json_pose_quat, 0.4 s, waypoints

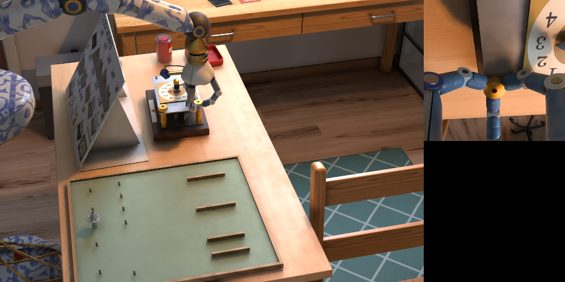R 681 -27 85, 0 0 -100, 55 84 0, 18, tips 0 -18 131, 14 10 132, -15 7 132. Base. Camera 427 -1663 1183, 14 79 -59, 98 -19 -2
{"arm": {"position": [0.681, -0.027, 0.085], "rotation": [0.001, 0.287, 0.958, -0.001], "gripper": 0.018, "thumb": [0.000, -0.018, 0.131], "index": [0.014, 0.010, 0.132], "middle": [-0.015, 0.007, 0.132]}, "base": [0.000, 0.000, 0.000]}

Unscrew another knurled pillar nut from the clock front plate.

{"arm": {"position": [0.678, -0.026, 0.085], "rotation": [0.002, -0.193, 0.981, 0.000], "gripper": 0.003, "thumb": [0.000, -0.012, 0.127], "index": [0.004, 0.002, 0.124], "middle": [-0.003, 0.004, 0.124]}}
